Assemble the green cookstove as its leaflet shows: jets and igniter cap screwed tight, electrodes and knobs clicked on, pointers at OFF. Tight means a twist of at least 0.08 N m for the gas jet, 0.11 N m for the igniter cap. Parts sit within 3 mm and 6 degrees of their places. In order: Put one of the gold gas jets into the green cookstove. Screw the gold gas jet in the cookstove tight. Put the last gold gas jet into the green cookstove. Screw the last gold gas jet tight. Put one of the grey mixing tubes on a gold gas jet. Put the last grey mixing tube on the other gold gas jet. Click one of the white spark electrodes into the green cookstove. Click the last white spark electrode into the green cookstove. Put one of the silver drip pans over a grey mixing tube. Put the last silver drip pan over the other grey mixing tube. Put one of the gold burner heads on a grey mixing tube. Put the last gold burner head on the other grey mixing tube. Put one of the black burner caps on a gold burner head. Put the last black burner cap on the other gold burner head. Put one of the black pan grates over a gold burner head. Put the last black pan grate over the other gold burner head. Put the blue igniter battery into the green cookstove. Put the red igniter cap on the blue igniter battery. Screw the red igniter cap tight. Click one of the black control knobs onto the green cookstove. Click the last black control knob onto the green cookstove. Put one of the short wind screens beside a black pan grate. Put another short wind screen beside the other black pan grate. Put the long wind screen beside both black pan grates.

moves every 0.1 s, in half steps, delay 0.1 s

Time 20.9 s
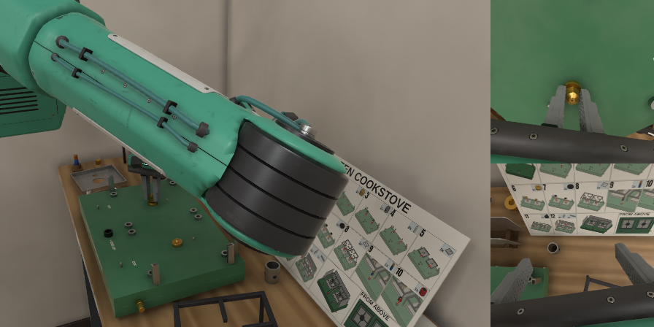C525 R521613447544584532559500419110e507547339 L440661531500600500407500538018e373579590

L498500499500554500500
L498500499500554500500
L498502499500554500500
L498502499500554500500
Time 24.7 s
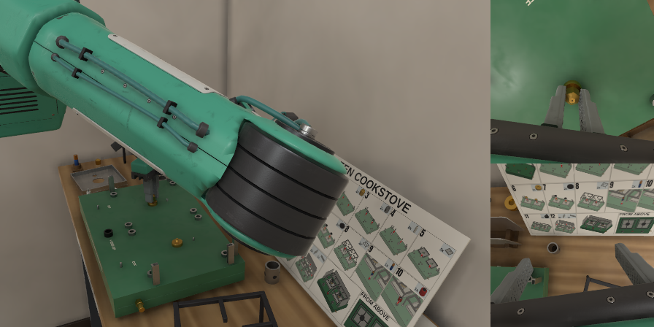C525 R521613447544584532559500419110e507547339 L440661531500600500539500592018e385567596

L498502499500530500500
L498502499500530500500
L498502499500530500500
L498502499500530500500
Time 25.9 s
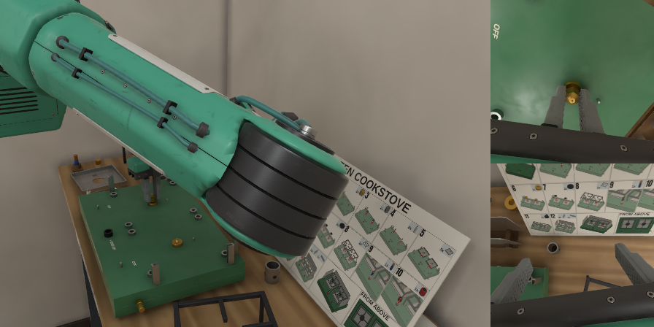C525 R521613447544584532559500419110e507547339 L440661531500600500576500565021e391562597

hold
hold
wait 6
L498500499500490500500
L497500501500466500500
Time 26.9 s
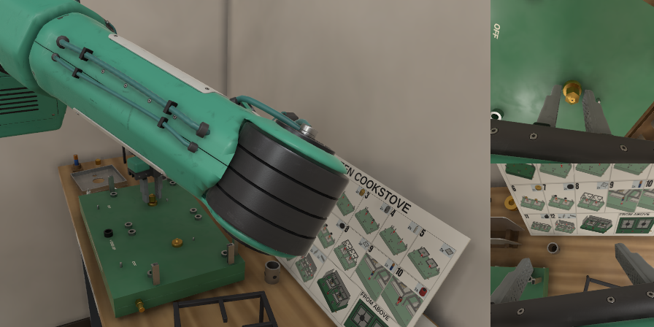C525 R521613447544584532559500419110e507547339 L440661531500600500576500565029e391562597

L497500501500448500500
L498498499500442500500
L498498499501440498500
L498500499501438498500
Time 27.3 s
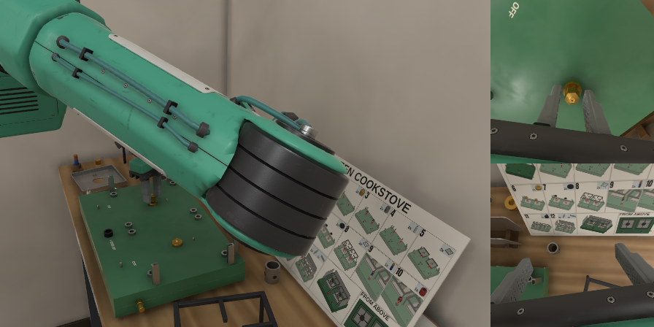C525 R521613447544584532559500419110e507547339 L440661531500600500550500586029e388565596

L498500499500440500500
L498498499500440500500
L498498499500440500500
L498500499500440500500
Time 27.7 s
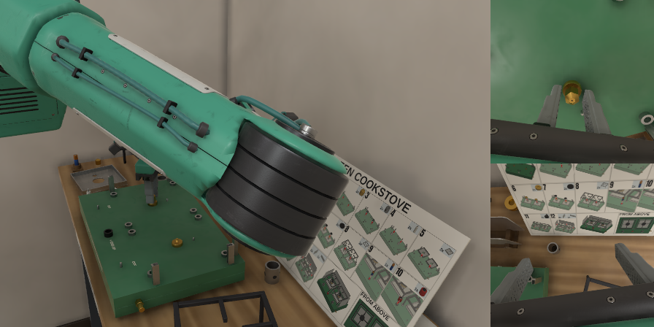C525 R521613447544584532559500419110e507547339 L440661531500600500505500600029e383569595

L497500501500440500500
L497498501500440500500
L498498499500440500500
L498500499503442499500
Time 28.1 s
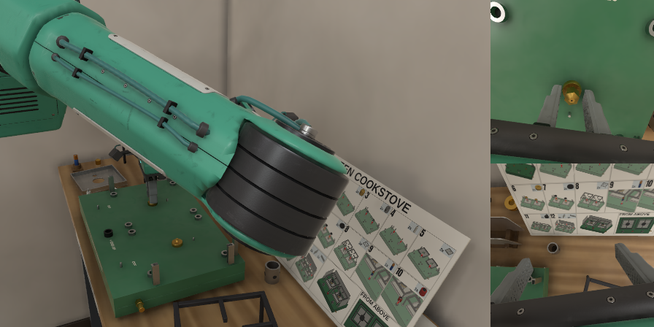C525 R521613447544584532559500419110e507547339 L440661531500600499459500591029e380572594

L498500499503442499500
L498498499500440500500
L498498499500440500500
L498500499500440500500
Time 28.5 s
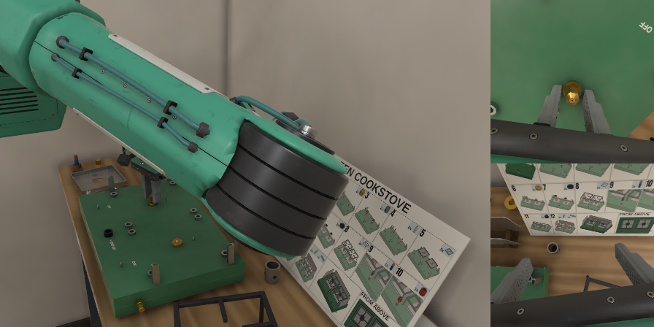C525 R521613447544584532559500419110e507547339 L440661531500600500423500564029e376576592

L498500499500440500500
L497498501500440500500
L498498499501440498500
L498500499501440498500
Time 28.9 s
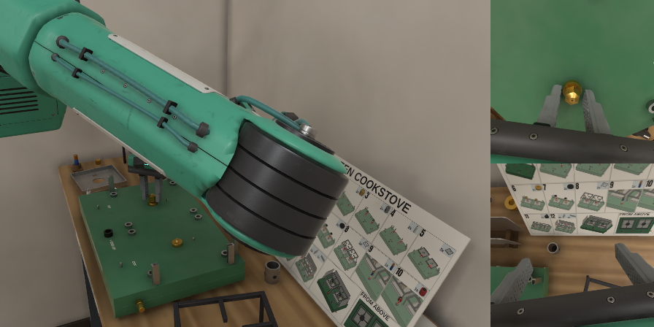C525 R521613447544584532559500419110e507547339 L440661531499600500403500522029e373580590

L498500499500440500500
L498498499500440500500
L498498499500440500500
L498500499500440500500
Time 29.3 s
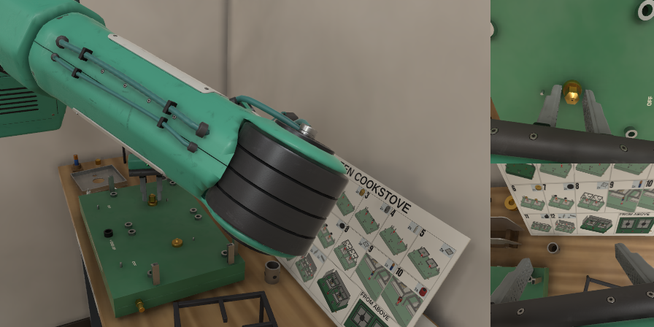C525 R521613447544584532559500419110e507547339 L440661531500600500403500476029e369583587

L498500499500440500500
L498498499500448500500
L498498499500472500500
hold
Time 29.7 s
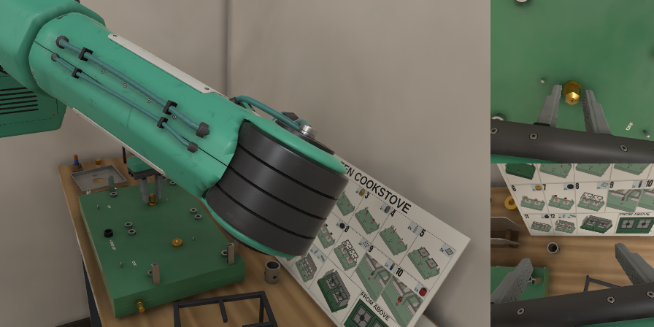C525 R521613447544584532559500419110e507547339 L440661531500600500422500437029e366587584

hold
hold
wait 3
L498498499500500500493
hold
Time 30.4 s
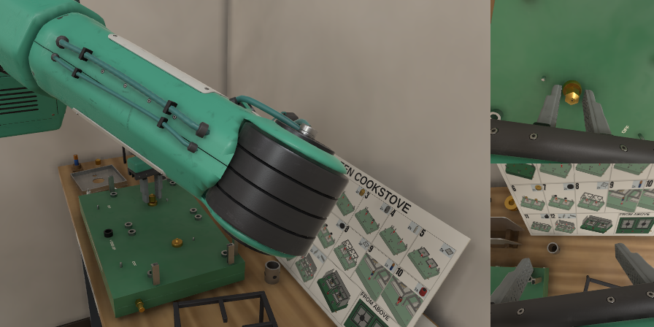C525 R521613447544584532559500419110e507547339 L440661531500600500424500435029e366587584

L500500500500500500493
hold
L498500499501500498493
hold
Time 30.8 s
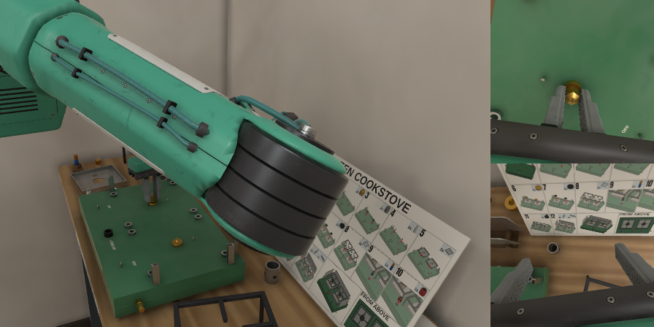C525 R521613447544584532559500419110e507547339 L440661531499600500424499435019e366587584

hold
hold
hold
hold
L497498501
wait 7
L498498499
hold
hold
L498498499500512500500
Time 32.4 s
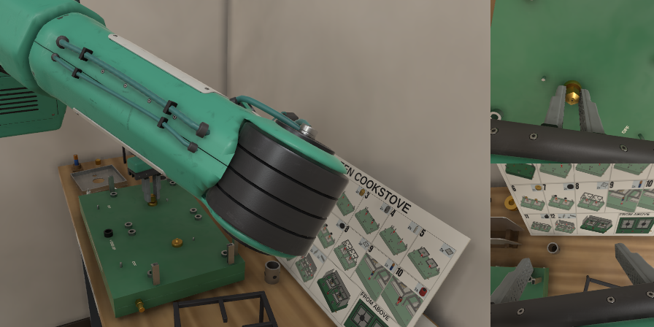C525 R521613447544584532559500419110e507547339 L440661531500600500424500435018e365587584

L498498499500544500500
L498498499500568500500
L498498499500578500500
L498498499500578500500
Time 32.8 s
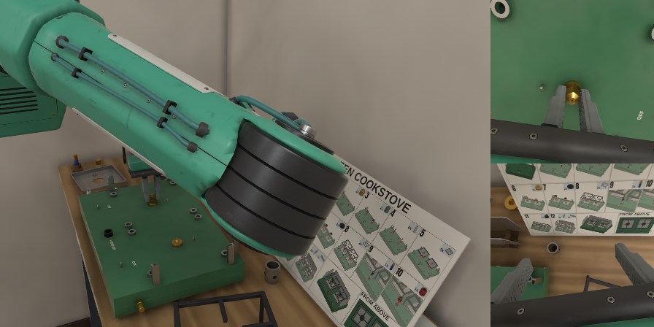C525 R521613447544584532559500419110e507547339 L440661531500600500406500467018e368585586

L498498499500578500500
L498498499500576500500
L498498499500578500500
L498498499500578500500
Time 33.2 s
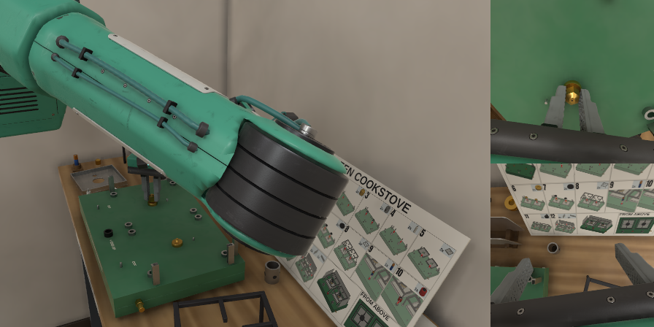C525 R521613447544584532559500419110e507547339 L440661531500600500403500526018e372580589

L498498499500578500500
L498498499500578500500
L498498499500578500500
L498498499500578500500
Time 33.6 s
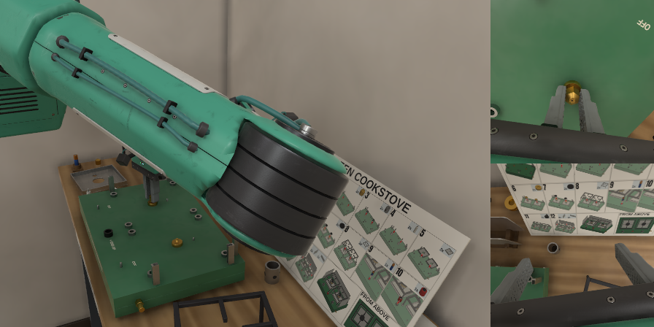C525 R521613447544584532559500419110e507547339 L440661531500600500435500576018e376576592

L498498499500578500500
L498498499500578500500
L498498499500576500500
L498498499500576500500
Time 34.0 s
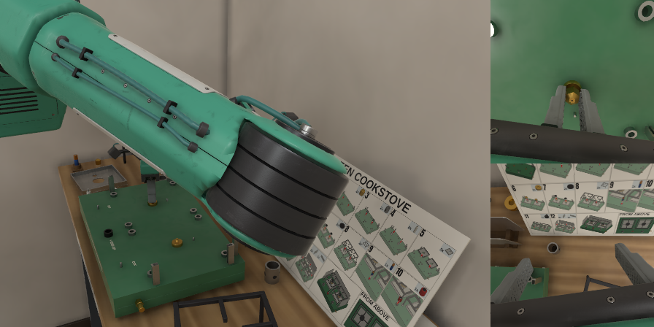C525 R521613447544584532559500419110e507547339 L440661531500600500489500599018e381572594

L498498499500578500500
L498498499500576500500
L498498499498574499500
L498498499500572500500
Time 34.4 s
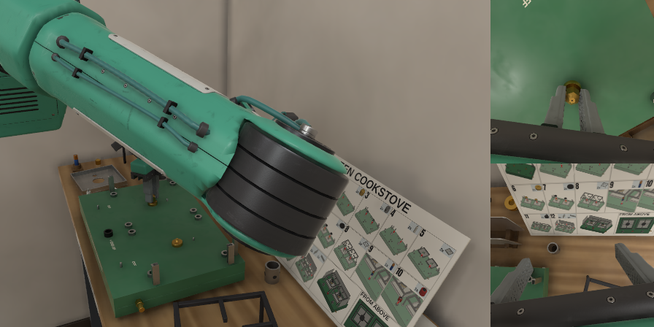C525 R521613447544584532559500419110e507547339 L440661531500600500546500589018e385567596

L498498499500564500500
L498498499500540500500
L498498499500514500500
hold
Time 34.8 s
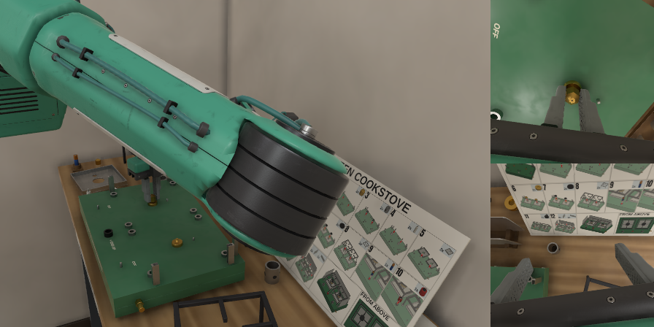C525 R521613447544584532559500419110e507547339 L440661531500600500576500565018e390563597

hold
L498498499500500500515
L498498499500500500511
hold
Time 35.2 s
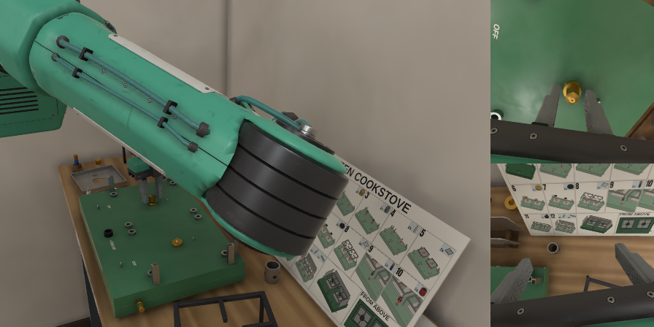C525 R521613447544584532559500419110e507547339 L440661531500600500576500565033e391562597

hold
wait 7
L498500499500486500500
L498500499500462500500
L497498501500444500500
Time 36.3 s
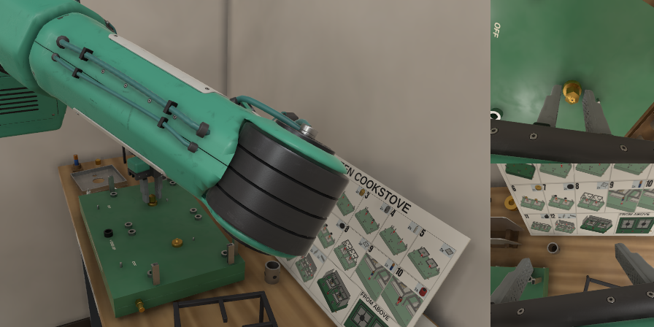C525 R521613447544584532559500419110e507547339 L440661531500600500573500568029e391562597

L497498501500440500500
L498500499501440498500
L498500499501440498500
L496498498500440500500
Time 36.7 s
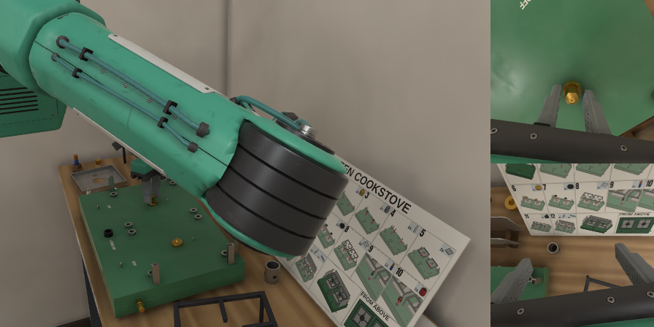C525 R521613447544584532559500419110e507547339 L440661531500600500537500593029e386566596

L498498499500440500500
L498500499500440500500
L498500499500440500500
L498498499500440500500
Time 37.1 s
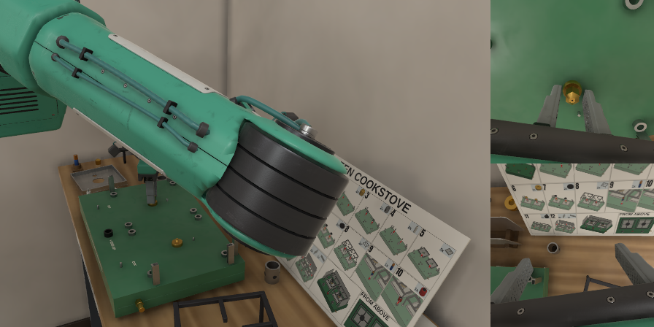C525 R521613447544584532559500419110e507547339 L440661531500600500492500600029e382570595

L500498500500440500500
L498500499500440500500
L497500501503440499500
L497498501503440499500
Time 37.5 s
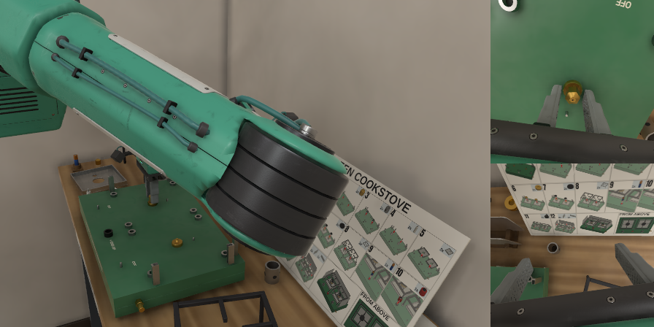C525 R521613447544584532559500419110e507547339 L440661531499600499448500585029e379573593

L498498499500440500500
L498498499500440500500
L498500499500440500500
L496500498500440500500
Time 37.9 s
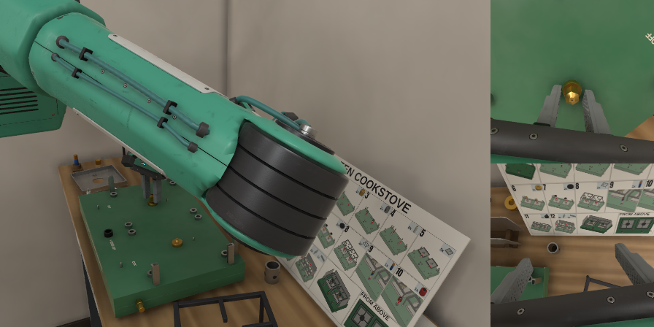C525 R521613447544584532559500419110e507547339 L440661531500600500415500553029e375577591

L498498499500440500500
L500498500501440498500
L498500499501440498500
L498500499500440500500
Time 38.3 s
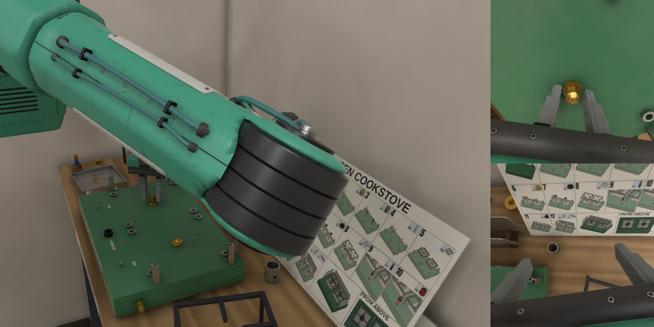C525 R521613447544584532559500419110e507547339 L440661531500600500400500509029e372581589

L498498499500440500500
L498498499500440500500
L499500497500440500500
L499500497500440500500
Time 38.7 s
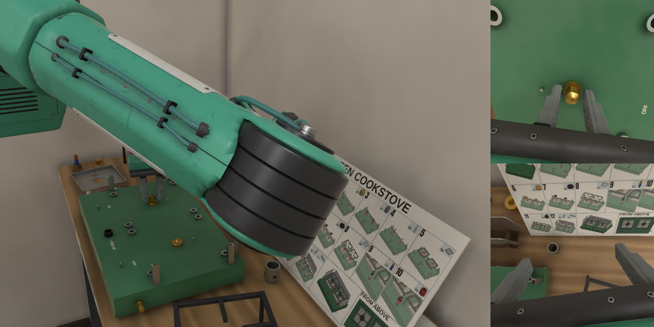C525 R521613447544584532559500419110e507547339 L440661531500600500407500464029e368584586

L498498499500454500500
L497498501500478500500
hold
hold
